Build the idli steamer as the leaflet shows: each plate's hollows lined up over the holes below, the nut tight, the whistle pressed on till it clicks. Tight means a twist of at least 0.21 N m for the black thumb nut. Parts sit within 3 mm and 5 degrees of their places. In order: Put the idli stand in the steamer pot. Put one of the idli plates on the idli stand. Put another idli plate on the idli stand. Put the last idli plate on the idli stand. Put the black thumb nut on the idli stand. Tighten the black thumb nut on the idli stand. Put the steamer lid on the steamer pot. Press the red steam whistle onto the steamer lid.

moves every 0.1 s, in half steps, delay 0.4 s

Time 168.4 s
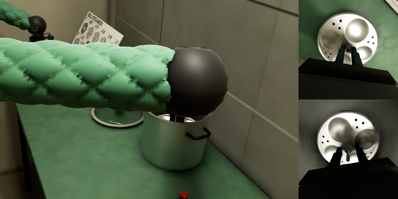C528 R531655491502600501531500405042e518558373 L377672637499600498570500429021e263569619

R500460498
R500446498
R500436498
R497434496e497470508
R500430498
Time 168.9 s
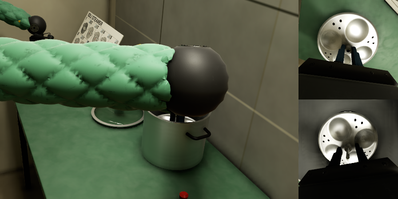C528 R531652491502600501531500405042e518557372 L377672637499600498570500429021e262569619

R502428498
R503424492
R503428481500500500514
R509444454500498500500
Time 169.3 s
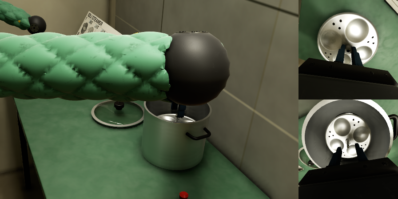C528 R531638491502600501531500405042e517551370 L377672637499600498570500429021e262569619

R516468427500494500500e486490447
R519484410500492500500
R521490406500492500500
R520496404500492500500
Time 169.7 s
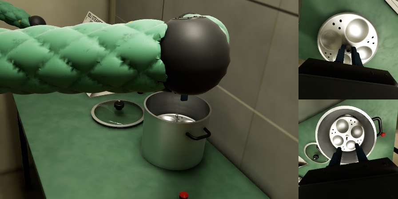C528 R532623489502600501531500405050e515545367 L377672637499600498570500429021e262570619

R523496406500492500500e476510431
R522494404498492500500
R521494406498492500500
R521496406500494500500
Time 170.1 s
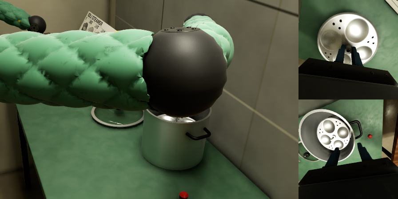C528 R536620469502600501537500407056e511544350 L377672637499600498570500429021e262569619

R519494410500494500500e472514446
R515494423498494500500e475508455
R513496439500494500500e481508468
R510496460
